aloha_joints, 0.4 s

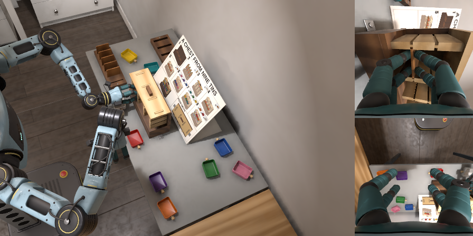R joints 103 57 -78 109 105 -109 -34, 422 -230 292, 0 0 -100, 0 100 0, 60, tips 19 -38 131, 19 38 131, -19 38 131, -19 -38 131. L joints 80 29 -117 100 -11 -74 -65, 616 103 106, 98 2 -21, 21 -4 98, 0, tips 19 7 131, 19 -10 132, -19 -8 131, -19 8 130. Torso joints 654. Base. Camera 341 -724 1352, 27 43 -86, 91 -41 8
[1.399, 0.510, -2.043, 1.748, -0.191, -1.296, -1.139, 0.00, 0.019, 0.007, 0.131, 0.019, -0.010, 0.132, -0.019, -0.008, 0.131, -0.019, 0.008, 0.130, 1.803, 0.990, -1.367, 1.904, 1.834, -1.899, -0.600, 0.54, 0.019, -0.038, 0.131, 0.019, 0.038, 0.131, -0.019, 0.038, 0.131, -0.019, -0.038, 0.131, 0.654, 0.000, 0.000, 0.000]

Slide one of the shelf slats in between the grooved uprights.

[1.400, 0.510, -2.042, 1.744, -0.190, -1.293, -1.141, 0.13, 0.019, 0.015, 0.131, 0.019, -0.016, 0.131, -0.019, -0.015, 0.130, -0.019, 0.017, 0.131, 1.804, 0.993, -1.365, 1.910, 1.837, -1.899, -0.597, 0.54, 0.019, -0.038, 0.131, 0.019, 0.038, 0.131, -0.019, 0.038, 0.131, -0.019, -0.038, 0.131, 0.654, 0.000, 0.000, 0.000]
